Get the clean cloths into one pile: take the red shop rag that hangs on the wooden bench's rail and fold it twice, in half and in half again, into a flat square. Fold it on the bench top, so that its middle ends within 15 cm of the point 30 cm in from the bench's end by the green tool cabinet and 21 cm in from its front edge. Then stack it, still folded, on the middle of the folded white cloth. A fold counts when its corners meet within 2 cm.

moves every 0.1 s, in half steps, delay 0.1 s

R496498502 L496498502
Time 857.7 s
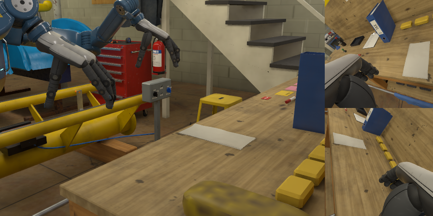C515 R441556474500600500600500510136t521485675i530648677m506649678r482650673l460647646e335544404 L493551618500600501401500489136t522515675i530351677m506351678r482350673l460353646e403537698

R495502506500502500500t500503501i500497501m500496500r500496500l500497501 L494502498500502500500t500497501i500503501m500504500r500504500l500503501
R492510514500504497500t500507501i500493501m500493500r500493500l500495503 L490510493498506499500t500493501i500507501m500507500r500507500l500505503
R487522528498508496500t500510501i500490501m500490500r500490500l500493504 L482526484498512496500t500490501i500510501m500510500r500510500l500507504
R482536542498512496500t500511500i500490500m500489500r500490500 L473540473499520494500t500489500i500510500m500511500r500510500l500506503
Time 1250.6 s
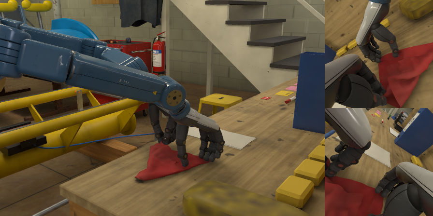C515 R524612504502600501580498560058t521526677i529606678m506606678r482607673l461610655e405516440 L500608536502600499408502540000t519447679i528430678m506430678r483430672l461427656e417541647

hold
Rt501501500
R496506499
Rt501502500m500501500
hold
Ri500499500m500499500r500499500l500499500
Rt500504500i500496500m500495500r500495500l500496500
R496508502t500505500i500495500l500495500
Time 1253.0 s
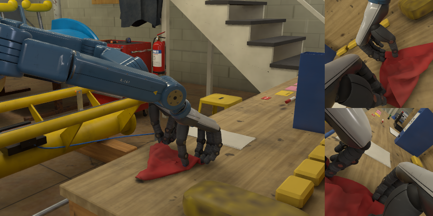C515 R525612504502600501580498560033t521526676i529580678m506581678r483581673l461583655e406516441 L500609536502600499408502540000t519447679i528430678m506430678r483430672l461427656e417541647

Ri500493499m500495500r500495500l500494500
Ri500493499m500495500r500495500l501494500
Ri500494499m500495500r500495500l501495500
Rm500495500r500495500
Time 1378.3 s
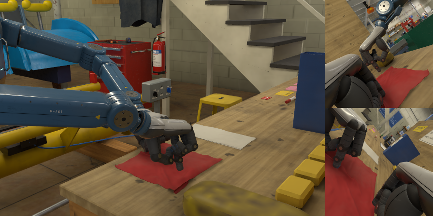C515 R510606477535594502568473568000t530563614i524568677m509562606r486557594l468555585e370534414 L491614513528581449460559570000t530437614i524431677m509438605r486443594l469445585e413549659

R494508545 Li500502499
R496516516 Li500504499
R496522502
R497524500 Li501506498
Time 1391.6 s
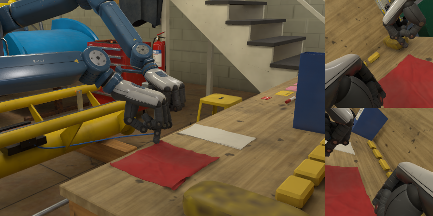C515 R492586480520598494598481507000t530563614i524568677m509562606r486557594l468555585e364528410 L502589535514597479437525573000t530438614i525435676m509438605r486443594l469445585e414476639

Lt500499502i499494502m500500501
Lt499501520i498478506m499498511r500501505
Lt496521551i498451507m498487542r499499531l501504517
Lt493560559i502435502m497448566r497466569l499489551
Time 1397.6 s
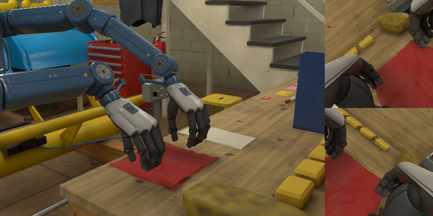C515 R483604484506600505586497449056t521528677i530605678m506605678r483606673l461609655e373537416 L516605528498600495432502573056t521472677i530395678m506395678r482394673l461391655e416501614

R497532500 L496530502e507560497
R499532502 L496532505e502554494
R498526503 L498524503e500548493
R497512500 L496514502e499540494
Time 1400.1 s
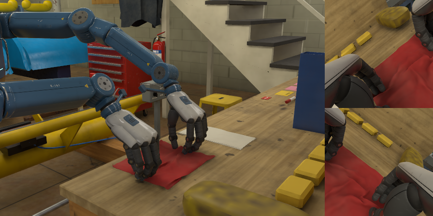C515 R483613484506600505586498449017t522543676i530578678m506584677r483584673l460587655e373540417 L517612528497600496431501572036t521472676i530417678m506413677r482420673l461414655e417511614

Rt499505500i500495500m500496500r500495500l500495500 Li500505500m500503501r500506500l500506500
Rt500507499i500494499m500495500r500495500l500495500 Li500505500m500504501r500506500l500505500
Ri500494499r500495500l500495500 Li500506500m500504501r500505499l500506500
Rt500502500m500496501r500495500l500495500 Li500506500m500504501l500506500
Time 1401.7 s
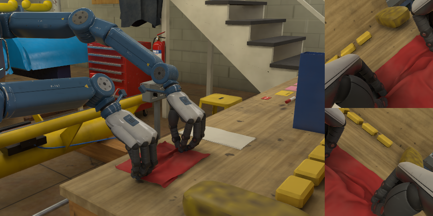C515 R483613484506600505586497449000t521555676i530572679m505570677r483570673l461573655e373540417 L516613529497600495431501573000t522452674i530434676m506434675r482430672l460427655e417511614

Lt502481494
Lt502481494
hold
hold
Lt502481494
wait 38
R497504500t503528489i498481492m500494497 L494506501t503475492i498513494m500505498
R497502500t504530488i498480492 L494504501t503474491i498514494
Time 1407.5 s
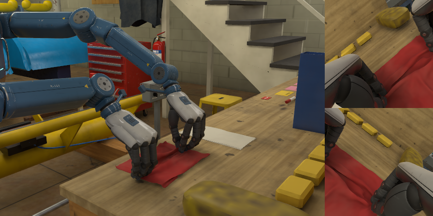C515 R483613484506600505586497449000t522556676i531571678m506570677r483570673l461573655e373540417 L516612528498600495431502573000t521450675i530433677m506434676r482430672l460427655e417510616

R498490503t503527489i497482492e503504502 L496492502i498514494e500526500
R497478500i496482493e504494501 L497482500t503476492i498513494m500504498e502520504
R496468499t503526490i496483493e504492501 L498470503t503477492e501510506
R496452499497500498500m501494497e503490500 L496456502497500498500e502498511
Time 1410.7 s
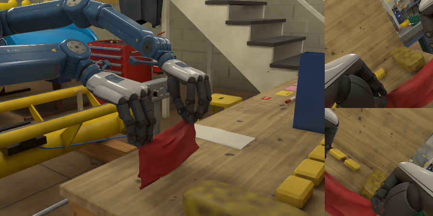C515 R486574454531595490580469450000t521557676i530572679m505570677r483570673l461573655e353523405 L520575499517595474433530568000t521449675i530432677m505434677r482430672l460427655e414495610

hold
hold
hold
hold
hold
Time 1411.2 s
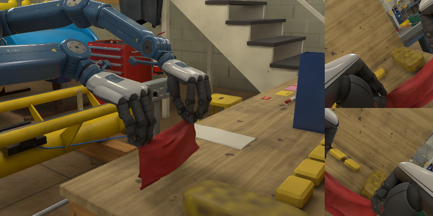C515 R486574454531595490580469450000t521557676i530572679m505570677r483570673l461573655e353523405 L520575499517595474433530568000t521449675i530432677m505434677r482430672l460427655e414495610

hold
hold
hold
hold
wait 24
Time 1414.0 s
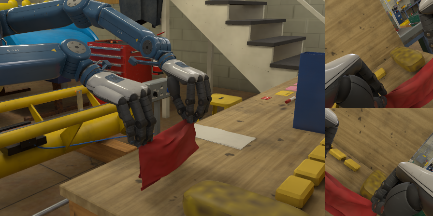C515 R486574454531595490580469450000t521557676i530572679m505570678r483570673l461573655e353523405 L520575499517595474433530568000t521449675i530432677m505434677r482430672l460427655e414495610

hold
hold
hold
hold
hold
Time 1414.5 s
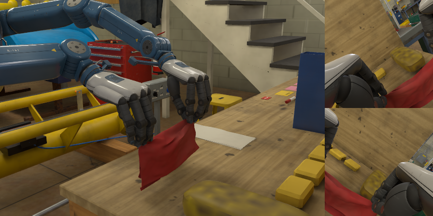C515 R486574454531595490580469450000t521557676i530572679m505570678r483570673l461573655e353523405 L520575499517595474433530568000t521449675i530432677m505434677r482430672l460427655e414495610

hold
hold
hold
hold
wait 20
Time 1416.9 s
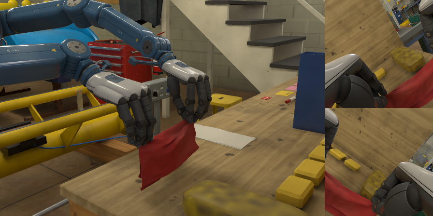C515 R486574454531595490580469450000t521557676i530572679m505570678r483570673l461573655e353523405 L520575499517595474433530568000t521449675i530432677m505434677r482430672l460427655e414495610

hold
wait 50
R494504505 L492504504
R490514510 L487512508
R481524516498500499500 L478524516500500497500
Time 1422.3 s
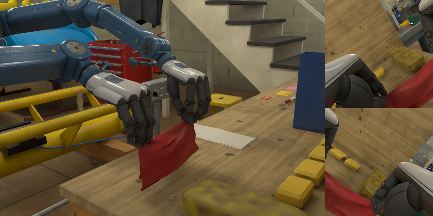C515 R485575455531595490581469450000t521557676i530572679m505570678r483570673l461573655e353523405 L519576499517595474433530568000t521449675i530432677m505434677r482430672l460427655e414495610

R471532523 L470530525498500496500
R461536531498500496500 L459534532
R456536537 L453536538498500499500
R452538539497500498500 L451536541497502498500
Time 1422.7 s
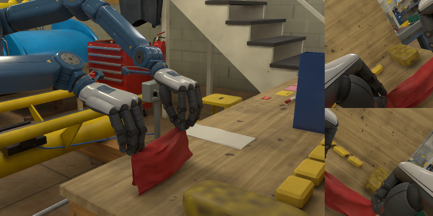C515 R479583460533594489580466450000t521557676i530572679m505570678r483570673l461573655e351525405 L513583505519594473434533567000t521449675i530432677m505434677r482430672l460427655e413488613

R451540541497500498500 L451538541
R454540541 L450540538498500499500e509504529
R455540539498500499500 L453540535498500499500e512516541
R457540536497500498500e511516505 L454542536498500499500e518528547
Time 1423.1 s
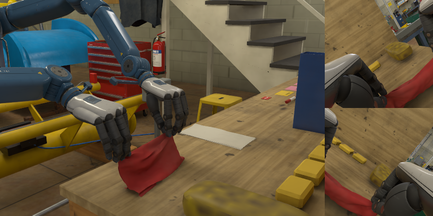C515 R469592468535593487579463451000t521557676i530572679m505570678r483570673l461573655e351527405 L503592513522593471434536566000t521449675i530432677m505434677r482430672l460427655e413481619

R458540534497500498500e513516507 L457542536497502500500
R458540534500502497500 L458540534496502499500e518542550
R459542532498502499500 L459540532e518550557
R462538532498500499500 L462538532498500499500e517554559
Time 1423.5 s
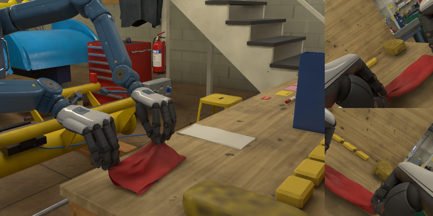C515 R460601475538592486577460451000t521557676i530572679m505570678r483570673l461573655e352531406 L493602520523592469435539565000t521449675i530432677m505434677r482430672l460427655e416485631

R465536529498500499500 L465534529e515560558
R470528525 L468528524497502500500
R475522521 L475520521e508544537
R482512514 L484512516e506536526
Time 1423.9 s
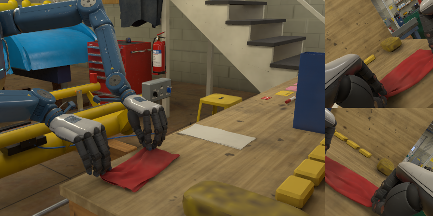C515 R453609481539591485577459451000t521557676i530572679m505570678r483570673l461573655e354536407 L487609525524591468436540565000t521449675i530432677m505434677r482430672l460427655e418495643

R489506509 L487508508e504528515
R494502505 Le502516504
hold
hold
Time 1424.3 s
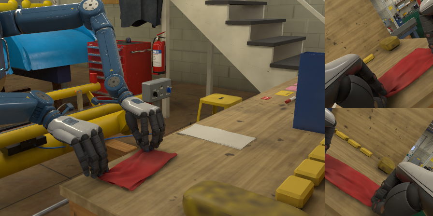C515 R451611482539591485577459451000t521557676i530572679m505570678r483570673l461573655e355538408 L485610527524591467436540565000t521449675i530432677m505434677r482430672l460427655e419499648

hold
hold
L498496503
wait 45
R496496502502500504500t503519493i499487495m501497498r499504500l499503501 L496498502503500502500t502483494i499508496m501500498r500496501l500497500
R495496504504498508500t502500498i500506500m500512500r500509500l498512501 L495496504508500506500t501499499i500491501m500487501r500490500l499488501e498480476
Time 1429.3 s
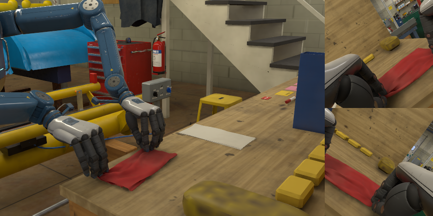C515 R451611482538591485577460451000t521557676i530572679m505570678r483570673l461573655e355538408 L485610527523592468435540565000t521449675i530432677m505434677r482430672l460427655e419499648

R494494505506498509500t501479501i500523500m500521501r499525501l499523501 L495494504510500507500t500515501i500474502m500470503r500474501l499477501e497478473
R494494505506500509500t500473502i499526500m500527501r500531501l501523500 L494494505509500509500t500520502i500470501m500466503r500469501l501478500
R494494505506500509500t500475502i500523499m500518500r500521500 L494494505509500509500t500520502i500476500m500478500r500479500l501486499
R494496505505498511500t500489500i500511499m500512499r500510499l502510499 L494496505510502507500t500514501i500487499m500491499r500491499l501489499
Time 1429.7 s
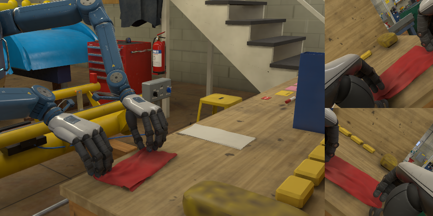C515 R450610483532594489580467450037t522537677i530595679m506594678r482599674l460597656e355536408 L484610528518595473433532567036t522461676i530406679m506402679r482401674l460404656e418493644

R495496504506498512500t500495500m500505500l501507499 L492498504510502507500t500511501i500495499l500492499e494476464
R496496505507500510500 L492498504510500507500t500509501e492476463
R495496506506500509500 L494498505510500507500t499509501l500498500
R494496505506498509500t500501500 L494498505510500507500
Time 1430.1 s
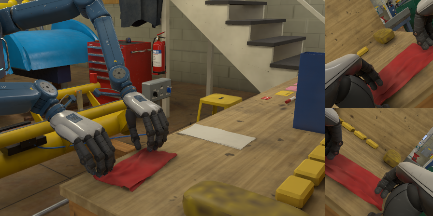C515 R449610484524597494583476449051t521530677i530602678m506602678r482603673l461605655e354534407 L482610529511597480432523570051t522470676i530398678m506398678r482397673l461394655e417486638

R495494504506498509500 L492496504508500506500
R495494504506500509500 L492496504508502506500t499502500
R494494505506500509500 L495494506510502507500t500497500
R494494505506498509500 L495492504510500507500t500495500
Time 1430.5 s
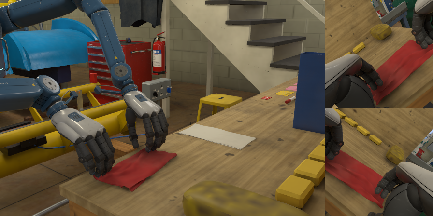C515 R448610485517599499584485449050t522531677i530602678m506602678r482603673l461605655e354532407 L481610530505599486432514572056t521475677i530398678m506398678r482397673l461394655e414479629

R494488505 L495486504t500495500
R493480507500500503500 L493480507
R493472507 L493472507t500498500
R496468505 L495468504
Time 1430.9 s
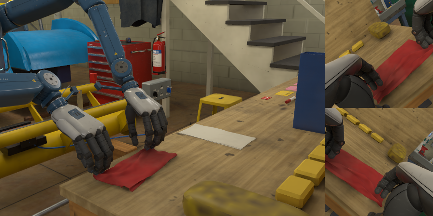C515 R446607486513599501585489449050t522531677i530602678m506602678r482603673l461605655e353531406 L480607531503599489431510572051t521470677i530398678m506398678r482397673l461394655e411473623

R496470502 L496470502
R496476502 L496476502
R499486502 L499484502
R499494502
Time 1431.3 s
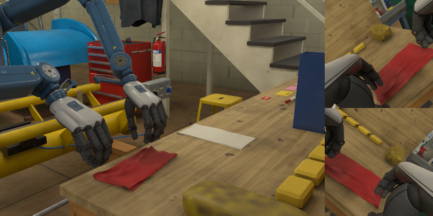C515 R446602486513599501585489449050t522531677i530602678m506602678r482603673l461605655e353529406 L480602531503599489431510572050t521469677i530398678m506398678r482397673l461394655e409468623

hold
hold
R507498500500502500500t500498500i500502500m500502500r500501500l500502500
R518498496502504501500t500495500i500505500m500505500r500505500l500506500
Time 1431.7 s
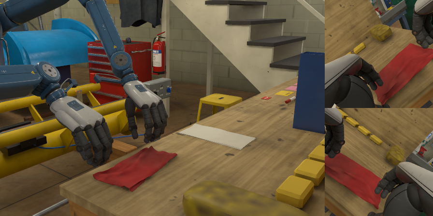C515 R446602486513599501585490449050t522531677i530602678m506602678r482603673l461605655e353529406 L480602531503599489431510572050t521469677i530398678m506398678r482397673l461394655e409468622

R531502491502508504500t500491500i500508500m500509500r500508500l500509500
R539508486501510506500t500492500i500508500m500508500r500508500l500508500
R539516486501508506500
R534522487499506504500
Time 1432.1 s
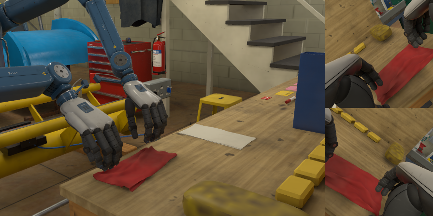C515 R454604484509600502582493444067t521522677i530611678m505611678r482612673l461615655e357531408 L480602531503599489431510572050t521469677i530398678m506398678r482397673l461394655e409468622

R520526490499504502500
R509528494 L496496502
R502524497
R500518500
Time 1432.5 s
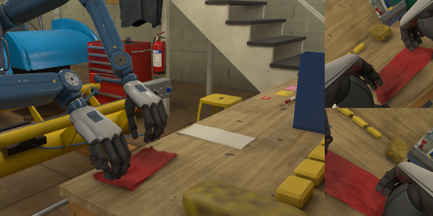C515 R458610481507600501581495442069t521521677i530612678m505612678r482613673l461616655e360535409 L480602531503599489431510572050t521469677i530398678m506398678r482397673l461394655e409468622

R499512502
R499506502
R497504500
hold
hold
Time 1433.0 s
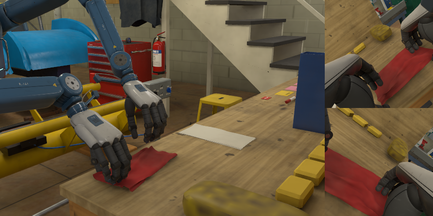C515 R458612481507600502581495442070t521521676i530612678m505612678r482613673l461616655e360535410 L480602531503599489431510572050t521469677i530398678m506398678r482397673l461394655e409468622

R495502504t500503500i500498500m500498500r500498500l500499500
R494500505t500506500i500495500m500495500r500495500l500496500
R493500507m500494500
R491500506t500505500i500495500m500495500r500495500l500496500
R492500504t500504500i500496500m500497500r500496500l500496500
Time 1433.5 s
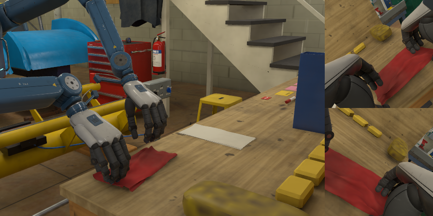C515 R458612482507600502581495442062t521524676i530608678m506608678r482609673l461612655e360536410 L480602531503599489431510572050t521469677i530398678m506398678r482397673l461394655e409468622

R494500505t501505500r500494500l500493500
Rt501514498i500493499m500496499r500494500l500493500
Rt502521496i499490498m500493498r500495500l500494500
Rt500498500i500501500m500501500r500503500l500503500
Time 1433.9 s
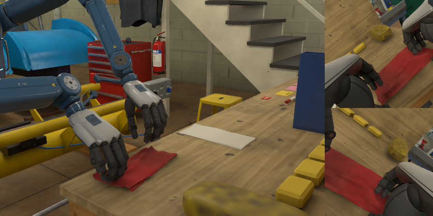C515 R457612482507600501581495442051t521531676i530603678m506604678r482602673l461605655e360536410 L480602531503599489431510572050t521469677i530398678m506398678r482397673l461394655e409468622

Rm500503501l500504500
hold
R496498502t499492501
Rt499494501
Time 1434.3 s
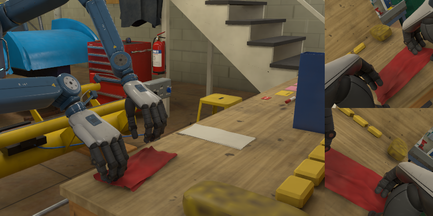C515 R457612482508600501581495442051t522532676i530603678m506604678r482605673l461607655e360536410 L480602531503599489431510572050t521469677i530398678m506398678r482397673l461394655e409468622

R498500503501500506500
R499502504502500511500
Rt500496501
R498500503500500503500t500499500
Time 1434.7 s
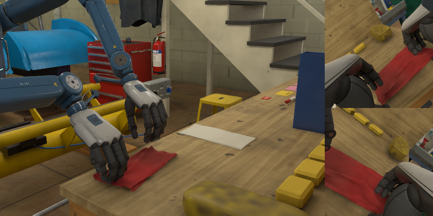C515 R457613483504600502581498442056t521527677i530604678m506604678r482605673l461607655e361536410 L480602531503599489431510572050t521469677i530398678m506398678r482397673l461394655e409468622

Rt500502500
hold
hold
R495500504t500504499i500498500m500497500r500496500l500497500
R494500505t500506499i500496500m500495500r500494500l500495500
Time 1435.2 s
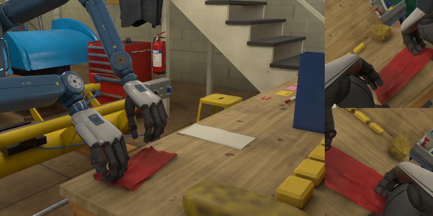C515 R457613483503600502581499442055t521528677i530604678m506604678r482605673l461607655e362536410 L480602531503599489431510572050t521469677i530398678m506398678r482397673l461394655e409468622

R493500507t500505500
R493500507i500496500m500496500r500496500l500496500
R494500505t500503500i500496500m500497500l500497500
R492500504t500503499i500499500m500500501r500497500l500496500
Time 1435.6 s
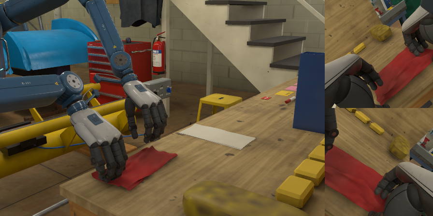C515 R456613484503600502581499442044t521533677i530599678m506599677r482598673l461602655e362536410 L480602531503599489431510572050t521469677i530398678m506398678r482397673l461394655e409468622

Rt501514497i500494499m500497500r500496500l500496500
Rt502523495i499489498m500494499
Rt502522494i499488497l500498500
Rt501511497i500493498m500495499r500497500l500497500
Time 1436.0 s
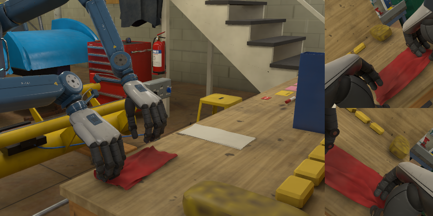C515 R455613484502600502581499442020t523551673i529590676m506594677r482594673l461597655e361536410 L480602531503599489431510572050t521469677i530398678m506398678r482397673l461394655e409468622

R499498502t500499501i500498500m500497500r500495500l500495500
Rt499492504i500502502m500499501
Rt499490504i500503502r500497500l500497500
Rm500500501r500497500l500497500
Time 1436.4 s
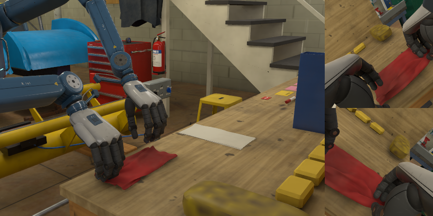C515 R455613484502600502581499442015t523553673i529587676m506591676r482590673l460593655e362536410 L480602531503599489431510572050t521469677i530398678m506398678r482397673l461394655e409468622

Rt499495502m500499501r500497500l500497500
Rt499496501
Ri500501501m500500501l501498500
Rr500499500
Rt500499501
hold
